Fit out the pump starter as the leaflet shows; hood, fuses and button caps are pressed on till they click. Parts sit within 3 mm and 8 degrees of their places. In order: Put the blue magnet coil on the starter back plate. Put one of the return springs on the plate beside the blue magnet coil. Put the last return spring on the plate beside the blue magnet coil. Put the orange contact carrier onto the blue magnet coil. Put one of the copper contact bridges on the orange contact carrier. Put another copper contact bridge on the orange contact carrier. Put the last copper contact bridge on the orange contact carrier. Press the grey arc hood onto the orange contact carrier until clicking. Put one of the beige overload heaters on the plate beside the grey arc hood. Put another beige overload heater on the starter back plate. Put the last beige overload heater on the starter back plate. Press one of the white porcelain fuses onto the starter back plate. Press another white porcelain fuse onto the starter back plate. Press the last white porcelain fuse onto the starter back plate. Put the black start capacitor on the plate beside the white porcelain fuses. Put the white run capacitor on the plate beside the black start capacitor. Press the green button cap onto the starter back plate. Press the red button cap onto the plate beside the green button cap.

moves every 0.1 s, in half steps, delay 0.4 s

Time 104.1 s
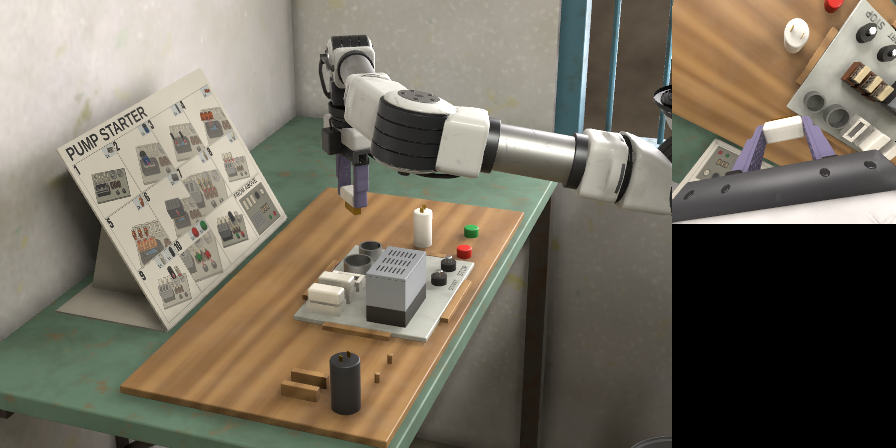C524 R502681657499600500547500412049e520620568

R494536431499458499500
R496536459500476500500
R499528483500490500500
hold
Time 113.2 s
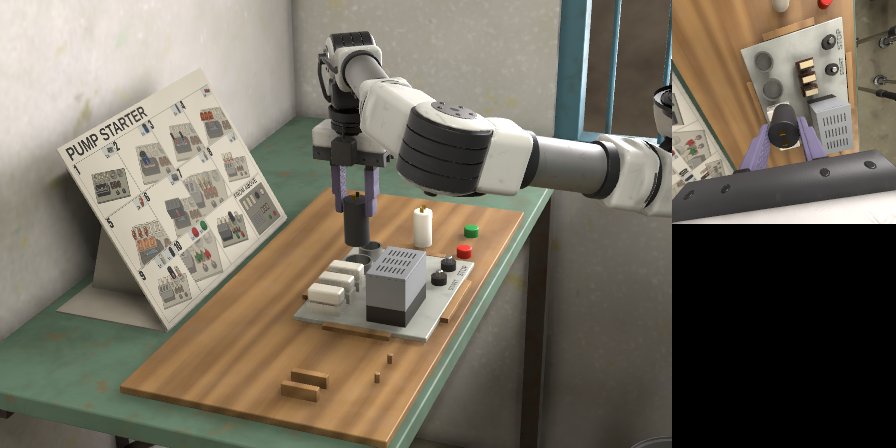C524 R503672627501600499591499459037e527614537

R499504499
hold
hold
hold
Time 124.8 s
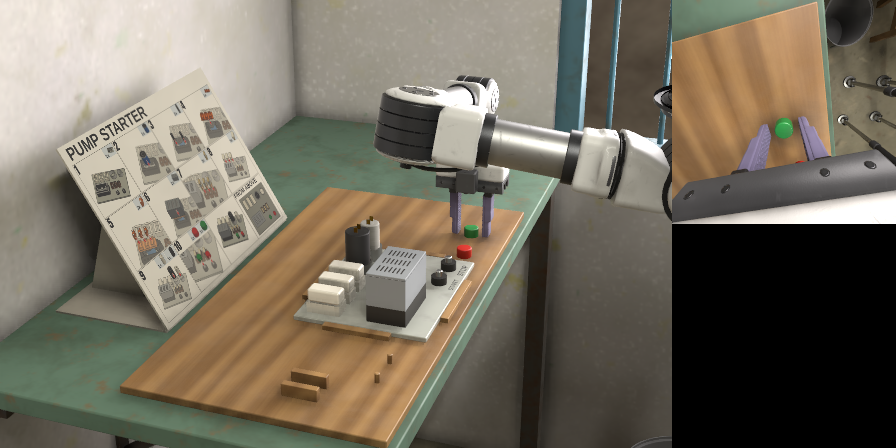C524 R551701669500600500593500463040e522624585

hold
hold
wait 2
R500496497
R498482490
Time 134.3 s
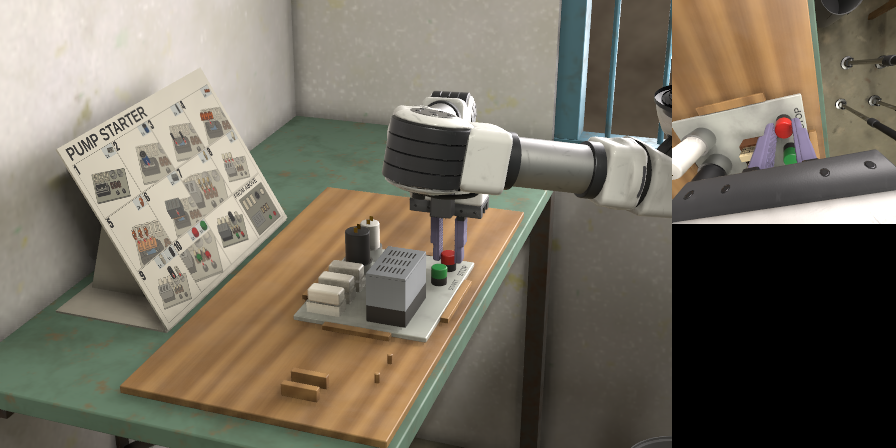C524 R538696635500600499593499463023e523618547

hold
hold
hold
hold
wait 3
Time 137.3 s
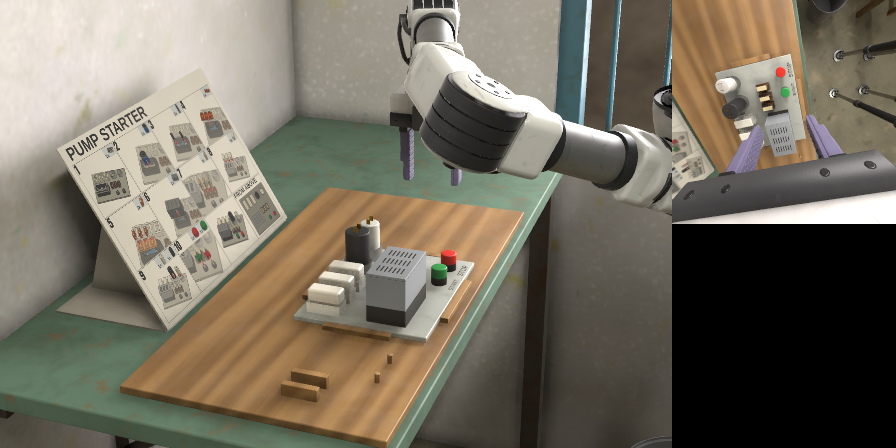C524 R530657621501600500593499463060e534604530

done
